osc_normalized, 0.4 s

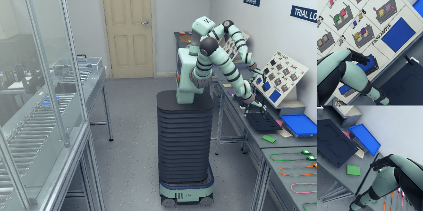R 313 -434 174, 0 1 -100, 100 0 0, 81, tips 13 -10 103, 18 89 104, 3 89 105. L 494 -10 191, 0 1 -100, -100 0 0, 81, tips 13 10 103, 18 -89 104, 3 -89 105. Base. Camera -231 -1599 877, 1 88 -47, 100 -3 -3

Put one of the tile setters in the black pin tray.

[-0.001, 0.017, 0.007, -0.006, -0.001, 0.000, -1.00, 0.000, 0.000, 0.000, 0.000, 0.000, 0.000, 0.000, 0.000, 0.000, -0.004, 0.017, -0.001, -0.006, -0.001, 0.000, -1.00, 0.000, 0.000, 0.000, 0.000, 0.000, 0.000, 0.000, 0.000, 0.000, -0.001, 0.004, 0.000]
